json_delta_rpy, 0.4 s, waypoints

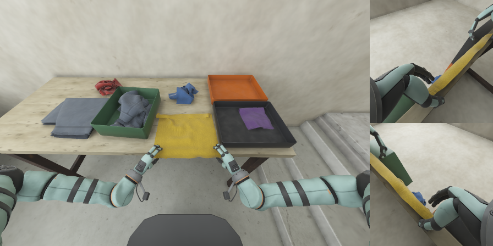R 421 -146 802, 73 33 -59, 54 25 81, 44, tips 13 11 104, 18 67 105, 4 67 105. L 418 120 797, 70 -41 -59, -51 29 -81, 44, tips 13 -11 104, 18 -67 105, 4 -67 105. Base. Head 0 40. Camera 167 0 1320, 64 0 -77, 0 -100 0

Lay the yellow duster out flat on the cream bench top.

{"right": {"position": {"x": -2.5, "y": -0.4, "z": 3.1}, "grip": 0.30, "thumb": {"thumb_x": 0.0, "thumb_y": 12.0, "thumb_z": 0.0}, "index": {"index_x": 0.0, "index_y": -11.0, "index_z": 0.0}, "middle": {"middle_x": 0.0, "middle_y": -11.0, "middle_z": 0.0}}, "left": {"position": {"x": -2.1, "y": 1.0, "z": 3.7}, "grip": 0.31, "thumb": {"thumb_x": 0.0, "thumb_y": -11.0, "thumb_z": 0.0}, "index": {"index_x": 0.0, "index_y": 11.0, "index_z": 0.0}, "middle": {"middle_x": 0.0, "middle_y": 11.0, "middle_z": 0.0}}}
